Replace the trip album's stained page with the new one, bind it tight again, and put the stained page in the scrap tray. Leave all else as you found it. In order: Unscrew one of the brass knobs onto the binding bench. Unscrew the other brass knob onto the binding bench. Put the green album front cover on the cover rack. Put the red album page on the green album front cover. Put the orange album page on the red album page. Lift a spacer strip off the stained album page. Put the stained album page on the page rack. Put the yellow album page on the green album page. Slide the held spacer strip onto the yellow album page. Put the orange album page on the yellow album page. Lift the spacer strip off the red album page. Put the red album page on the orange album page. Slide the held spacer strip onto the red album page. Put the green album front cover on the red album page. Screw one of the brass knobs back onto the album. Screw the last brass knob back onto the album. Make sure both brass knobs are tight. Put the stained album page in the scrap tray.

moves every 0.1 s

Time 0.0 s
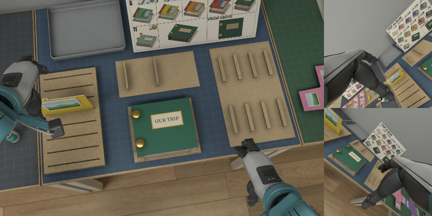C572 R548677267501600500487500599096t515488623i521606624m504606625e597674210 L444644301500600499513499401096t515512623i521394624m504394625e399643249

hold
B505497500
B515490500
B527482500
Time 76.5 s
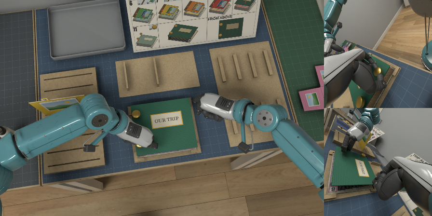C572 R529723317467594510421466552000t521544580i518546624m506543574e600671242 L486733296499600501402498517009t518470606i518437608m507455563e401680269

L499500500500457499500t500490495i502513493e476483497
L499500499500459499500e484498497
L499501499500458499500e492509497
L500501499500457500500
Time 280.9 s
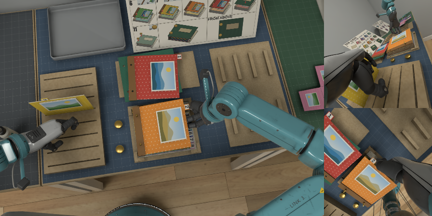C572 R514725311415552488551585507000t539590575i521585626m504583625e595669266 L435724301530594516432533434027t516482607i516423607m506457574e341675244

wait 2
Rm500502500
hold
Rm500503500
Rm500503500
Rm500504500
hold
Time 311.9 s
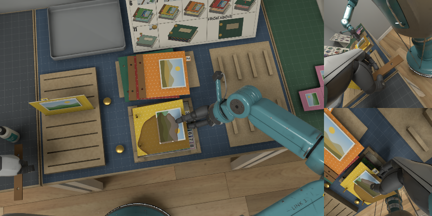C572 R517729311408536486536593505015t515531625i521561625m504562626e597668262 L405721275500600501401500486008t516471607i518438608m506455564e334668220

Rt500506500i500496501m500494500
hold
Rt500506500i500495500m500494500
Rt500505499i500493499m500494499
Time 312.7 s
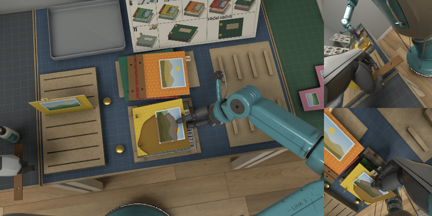C572 R517729311408536486536593505002t515537625i521553627m504554626e597668262 L405721275500600501401500486008t516471607i518438608m506455564e334668220

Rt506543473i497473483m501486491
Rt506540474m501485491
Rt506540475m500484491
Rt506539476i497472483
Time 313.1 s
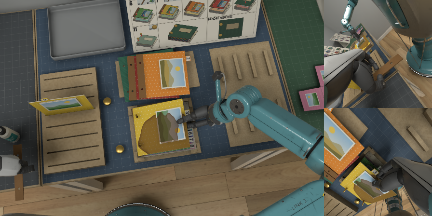C572 R517729311408536486536593505000t516541623i521554625m505554625e597668262 L405721275500600501401500486008t517471607i518438609m506455564e334668220

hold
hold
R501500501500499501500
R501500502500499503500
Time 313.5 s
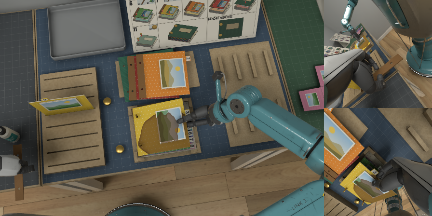C572 R517729311408536486536593505000t516541623i522553625m507554625e597668262 L405721275500600501401500486008t517471607i518438609m506455564e334668220

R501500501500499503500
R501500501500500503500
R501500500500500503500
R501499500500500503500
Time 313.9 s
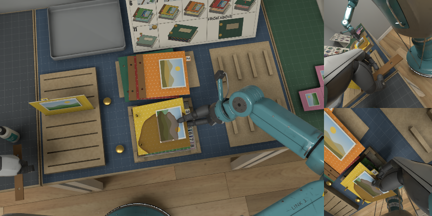C572 R517728312406532485531595505000t516541623i522553625m507554625e597668262 L405721275500600501401500486008t517471607i518438609m506455564e334668220

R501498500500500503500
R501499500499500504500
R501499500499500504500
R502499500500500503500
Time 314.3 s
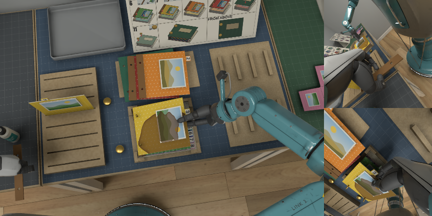C572 R517728312405527484527596504000t516541624i522553625m507554625e597669261 L405721275500600500401500486008t517471607i518438609m506455564e334668220

R502499500500500503500
R502499500500500504500
R502498501499500504500
R502498501499500503500
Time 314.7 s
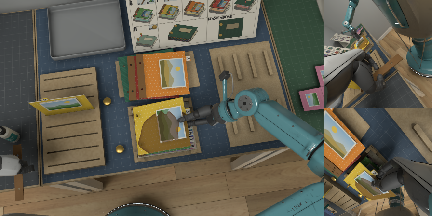C572 R517727312404522484522597504000t516541624i522553625m507554625e598670260 L405721275500600500401500486008t517471607i518438609m506455564e334668220

R501499500500500503500
R501499500500501503500
R501499500499501503500
R501499500499500503500
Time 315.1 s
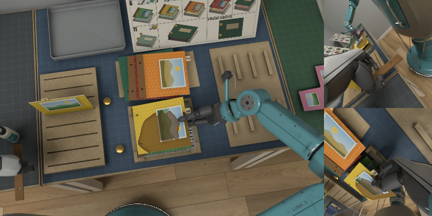C572 R517727312403518485518598503000t516541624i522553625m507553625e598670260 L405721275500600501401500486008t517471607i518438609m506455564e334668220

hold
R501500500500500501500
hold
hold
hold
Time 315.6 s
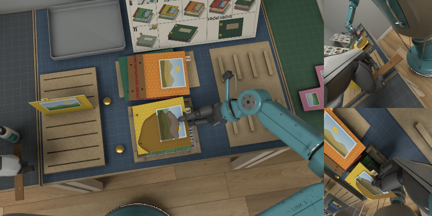C572 R518727312403517484516599503000t516541624i522553625m507553625e598670260 L405721275500600501401500486008t517471607i518438609m506455564e334668220

Rt506540475i497473484
hold
R500499499
R499498499
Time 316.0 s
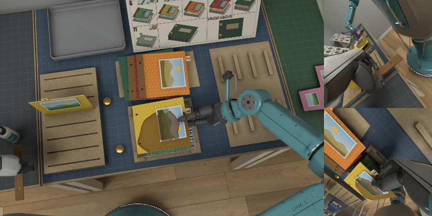C572 R517726312403516485516599503000t517541624i521553625m507553625e598670260 L405721275500600501401500486008t517471607i518438609m506455564e334668220

R499496500
R499495500
R499494499
R500494500
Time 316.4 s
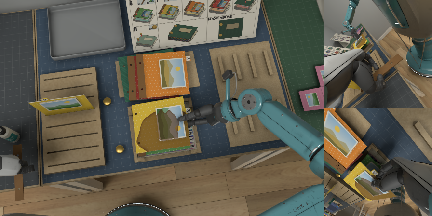C572 R517724311403516484516599503000t517541624i521553625m507553625e598670259 L405721275500600500401500486008t517471607i518438609m506455564e334668220

R500494500
hold
hold
hold
R499496502501499500500
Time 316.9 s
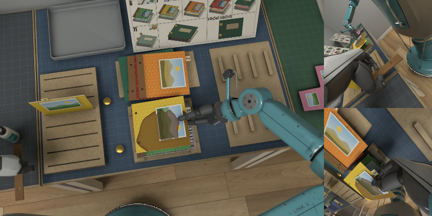C572 R517723312403516485516599503000t517541624i521553625m507553625e598670259 L405721275500600500401500486008t517471607i518438609m506455564e334668220

R499491503502498499500
R498486505503496498500
R497482506505495497500
R496477508506494496500
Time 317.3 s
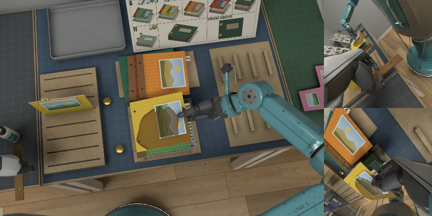C572 R516718313404520480519598509000t517541624i521553625m507553625e598668260 L405721275500600500401500486008t517471607i518438609m506455564e334668220

R494474510507493495500
R491473513509491494500
R489475514510490493500
R489477514510490492500e488484519
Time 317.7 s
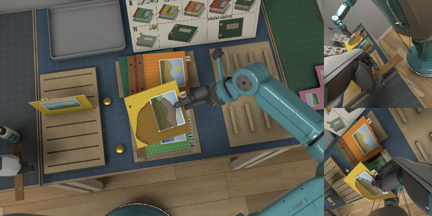C572 R513707318409531472525594523000t517541624i521553625m507553625e595664266 L405721275500600500401500486008t517471607i518438609m506455564e334668220

R490479514510490493500
R489481514510490493500
R488482513510490493500
R487483513510490493500
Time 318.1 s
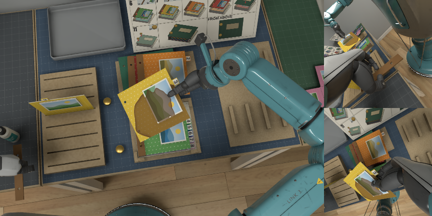C572 R509699324418546465531586541000t517541624i521553625m507553625e589658274 L405721275499600501401500486008t517471607i518438609m506455564e334668220

R487484514510490493500
R487484514511490493500
R486485513511490493500
R485487513510490493500
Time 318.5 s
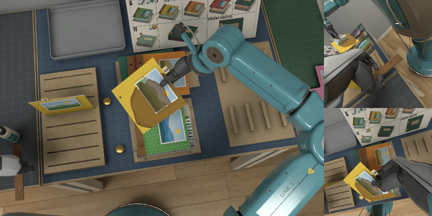C572 R504693329430560461532575558000t517541624i521553625m507553625e582652281 L405721275499600501401500486008t517471607i518438609m506455564e334668220

R485489513510490492500
R485490512510490492500e480485512
R484492511510490493500
R483494510510489493500
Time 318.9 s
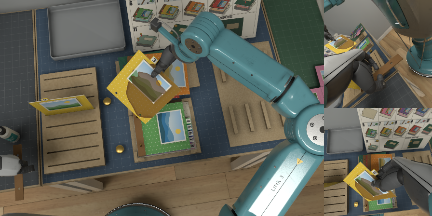C572 R498690334443573461530562573000t517541624i521553625m507553625e573647286 L405721275500600500401500486008t517471607i518438609m506455564e334668220

R483495510511489493500
R483496511511490493500
R482497510510490493500
R480498510510490493500m498484491
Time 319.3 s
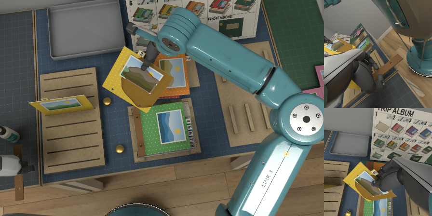C572 R491688339458584465523547585000t517541624i521553625m507553625e565644291 L405721275499600500401500486008t517471607i518438609m506455564e334668220

R479498511511490493500
R479498510511490493500
R479498509510490493500e477490506
R478498508510490493500
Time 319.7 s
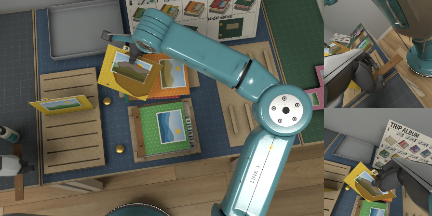C572 R483688344472592473514532594000t517541624i521553625m506553625e555640294 L405721275499600500401500486008t517471607i518438609m506455564e334668220

R477498507511490493500
R476498506511490493500
R475498504510490493500
R474499502510490493500
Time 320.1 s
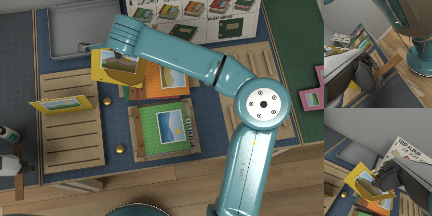C572 R473687347486598484502516599000t517541624i521553625m506553625e545638296 L405721275499600500401500486008t517471607i518438609m506455564e334667220

R473500500510490493500
R471501497509491494500e474493500
R469501495507493495500 Le500500500
R468503494505495496500
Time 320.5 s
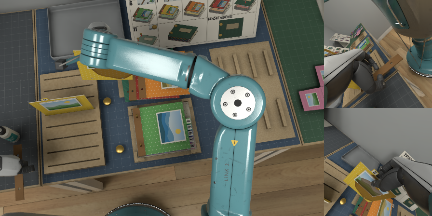C572 R461688347497600495490504599000t517541624i521553625m506553625e534635297 L405721275500600500401500486008t517471607i518438609m506455564e334668220

R467503494504496498500
R467508494503497498500
R466508495503497498500
R465508493504497498500
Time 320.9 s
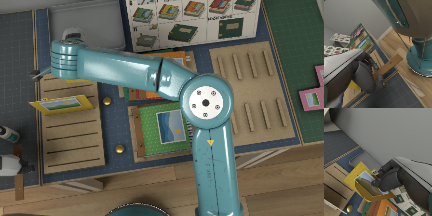C572 R447690345501600500485500599000t517541624i521553625m506553625e521636297 L405721275499600500401500486008t517471607i518438609m506455564e334667220

R466508493504497499500
R468510495502498499500e471514500
R471511496e474522502 Le500500500
R477510496e479522502
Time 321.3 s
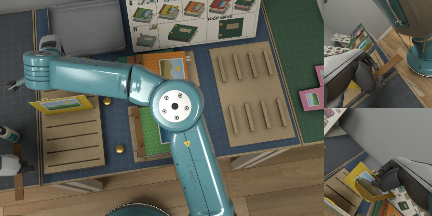C572 R434694342502600504482497598000t517541624i521553625m506553625e508642297 L405721275500600501401500486008t517471607i518438609m506455564e334666220

R481510497e484520502
R486505498 Le500498500
R491504497501499500500e492510500
R496501497
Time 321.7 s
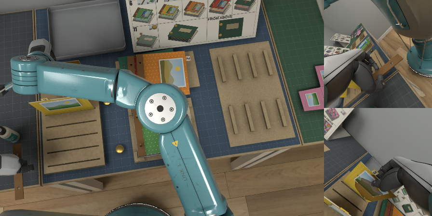C572 R427696341502600504481496598000t517541624i521553625m506553625e503647297 L404720275500600501401500486008t517470607i518438609m506455564e334667220

R499506500500500500500
hold
R500499500
hold
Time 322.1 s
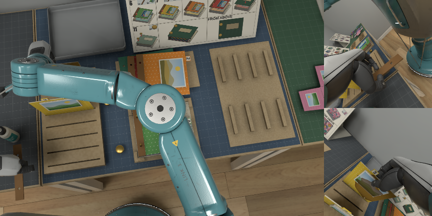C572 R427698341502600504481496598000t517541624i521553625m506553625e502649297 L405721275500600500401500486008t517470607i518438609m506455564e334667220

hold
R501501501m499485492
R502502501e503505503
R502503500501499500500
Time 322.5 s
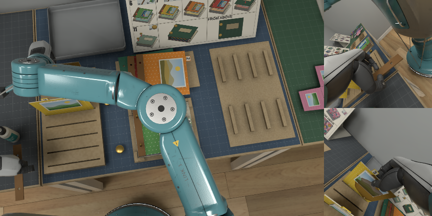C572 R427698341502600504481496598000t517541624i521553625m506553625e503650297 L405721275500600501401500486008t517470607i518438609m506455564e334668220

R501504501502498500500e505509504
R500503500
R501505499e501509502
R500505500
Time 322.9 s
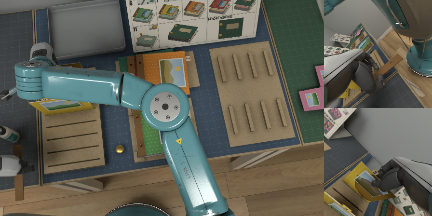C572 R428700341502600506479494598000t517541624i521553625m506553625e504653299 L405721275500600501401500486008t517470607i518438609m506455564e334667220

R500503501e500508502
R500502500
hold
hold
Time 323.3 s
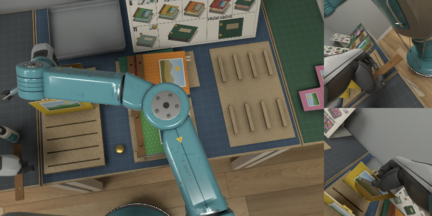C572 R428701342502600506480494598000t517541624i521553625m506553625e504655299 L405721275500600500401500486008t517470607i518438609m506455564e334667220

hold
hold
R499501500
R499502500
R499504500501500500500
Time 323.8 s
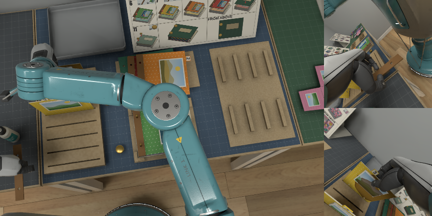C572 R427701341502600506479494598000t517541624i521553625m506553625e504655299 L405721275500600501401500486008t517470607i518438609m506455564e334667220

R499505500
R500506500
R500506500
R500506500
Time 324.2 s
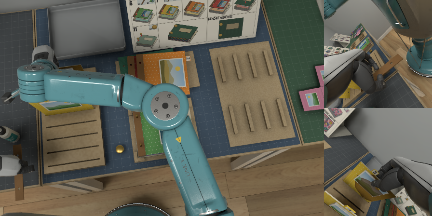C572 R427704342502600507480494598000t517541624i521553625m506553625e504657299 L405721275500600500401500486008t517470607i518438609m506455564e334667220

R500506500
R500506500t505540476
R500506500
hold
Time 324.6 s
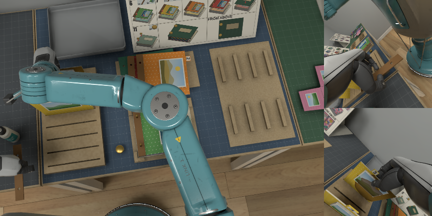C572 R427706342502600507480494598000t517541624i521553625m506553625e504658300 L405721275500600501401500486008t517470607i518438609m506455564e334667220

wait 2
Rt502522490i499486493m499493496
Rt500501500i500499500m500499500
Rt500499500i500501500m500501500
Rt500499500i499501500m501501500
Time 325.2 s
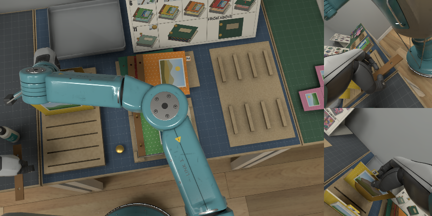C572 R427706341502600507479494598001t517538624i522555626m505554626e504658300 L405721275500600501401500486008t517470607i518438609m506455564e334667220

Rt500499499i499502499m501502499
Rt500498500i500502500m501503500
Rt499492500i500509500m500509500
Rt499488500i500511500m499512500
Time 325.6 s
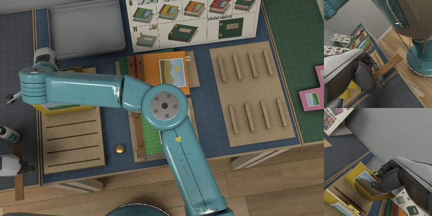C572 R427706341502600507480494598008t516535624i521559625m506558625e504658300 L405721275500600501401500486008t517470607i518438609m506455564e334667220

Rt499491500
Ri500505500m498505500
hold
Rt500499500
hold
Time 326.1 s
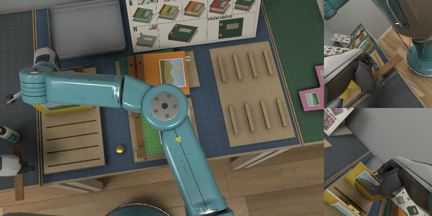C572 R427706341502600507480494598027t515526624i521568625m504568625e504658300 L405721275500600501401500486008t517470607i518438609m506455564e334667220

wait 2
R500496500
R500492500
R500487500
R500484499
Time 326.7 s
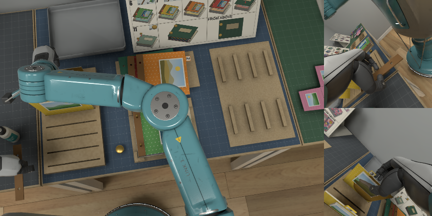C572 R427703342502600507480494598027t515526624i521568625m504568625e504657299 L405721275500600500401500486008t517470607i518438609m506455564e334667220

R500482495500501500500
R501483491501501501500
R503486486502501501500
R504490483503502501500
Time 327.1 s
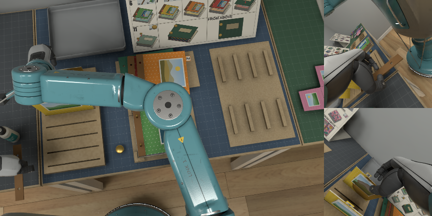C572 R428696338501600509481492598027t515526624i521568625m504568625e505653299 L405721275500600501401500486008t517470607i518438609m506455564e334667220

R504494479e506490500
R504497478502501501500
R505499478502502501500
R505501478502502501500
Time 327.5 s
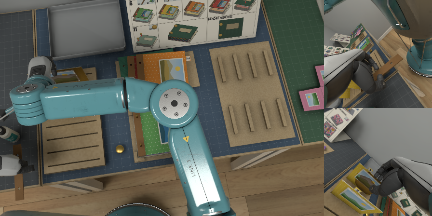C572 R430695329500599512483488598027t515526624i521568625m504568625e508650299 L405721275500600500401500486008t517470607i518438609m506455564e334668220

R504505478502502501500
R503508480502501501500
R502513485501501500500
R502518492501501500500
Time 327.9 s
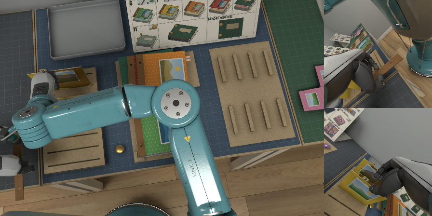C572 R431698321499599516486484598027t515526624i521568625m504568625e508651300 L405721275500600501401500486008t517470607i518438609m506455564e334668220

R501520496
R501518499
R500514500e500515502
R500510500
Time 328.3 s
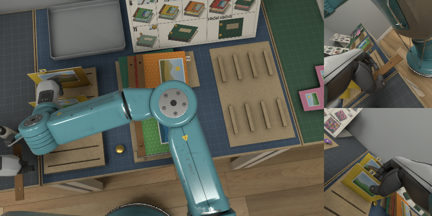C572 R431705320499599516486484598027t515526624i521568625m504568625e508656301 L405721275500600500401500486008t517470607i518438609m506455564e334668220

hold
R500503500
hold
hold
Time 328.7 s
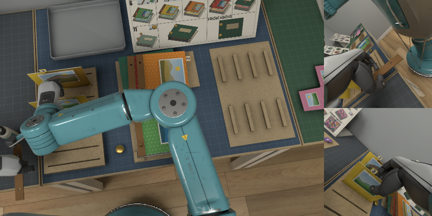C572 R431707320499599516486484598027t515526624i521568625m504568625e508657301 L405721275500600500401500486008t517470607i518438609m506455564e334667220

hold
R500500501
R500501503
hold
hold
